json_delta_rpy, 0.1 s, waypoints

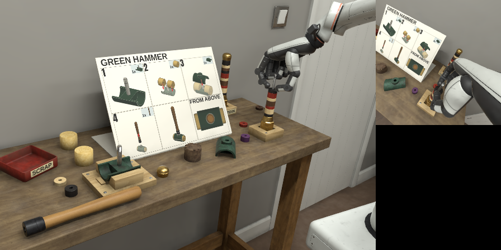R 586 20 161, -10 24 -96, 94 34 -2, 9, tips 25 43 155, 25 85 157, 9 62 95, -14 59 85, -30 58 77. Base. Camera -366 848 561, 80 -44 -41, -45 -89 7

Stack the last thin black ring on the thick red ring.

{"arm": {"position": {"x": 0.6, "y": 0.5, "z": 0.3}, "grip": 0.00, "thumb": {"thumb_x": 0.6, "thumb_y": 2.9, "thumb_z": -1.7}, "index": {"index_x": 0.5, "index_y": -3.2, "index_z": -1.9}, "middle": {"middle_x": 0.0, "middle_y": 0.1, "middle_z": -0.2}, "ring": {"ring_x": -0.1, "ring_y": 0.0, "ring_z": -0.7}, "little": {"little_x": 0.5, "little_y": 0.0, "little_z": -0.3}}, "base": {"forward": -0.1, "left": -0.3, "turn_left": 0.0}}
